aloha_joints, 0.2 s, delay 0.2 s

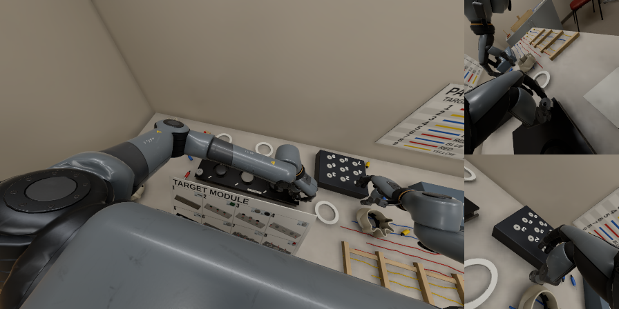R joints 37 104 -90 118 -2 -17 102, 451 -399 106, 0 1 -100, 100 2 0, 52, tips 17 12 124, 27 81 124, 6 81 125, -13 40 67. L joints 56 22 -84 101 61 -44 -7, 383 -174 74, -1 -1 -100, 9 100 -1, 14, tips 17 -24 123, 25 -65 125, 6 -45 64, -14 -43 56. Torso joints 745. Base. Head 17 57. Camera 117 20 686, 52 16 -84, 29 -96 0
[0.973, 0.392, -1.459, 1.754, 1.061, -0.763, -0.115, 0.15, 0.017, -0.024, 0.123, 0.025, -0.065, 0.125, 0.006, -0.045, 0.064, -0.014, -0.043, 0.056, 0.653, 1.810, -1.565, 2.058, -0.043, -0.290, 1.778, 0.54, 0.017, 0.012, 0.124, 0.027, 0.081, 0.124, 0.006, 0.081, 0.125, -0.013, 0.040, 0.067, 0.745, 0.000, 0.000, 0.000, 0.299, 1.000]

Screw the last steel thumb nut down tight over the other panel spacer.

[0.969, 0.388, -1.462, 1.747, 1.057, -0.758, -0.118, 0.00, 0.020, -0.042, 0.119, 0.024, -0.048, 0.119, 0.006, -0.045, 0.064, -0.013, -0.043, 0.056, 0.653, 1.810, -1.565, 2.057, -0.043, -0.290, 1.779, 0.54, 0.017, 0.013, 0.124, 0.027, 0.081, 0.124, 0.006, 0.081, 0.125, -0.013, 0.040, 0.068, 0.745, 0.000, 0.000, 0.000, 0.299, 1.000]
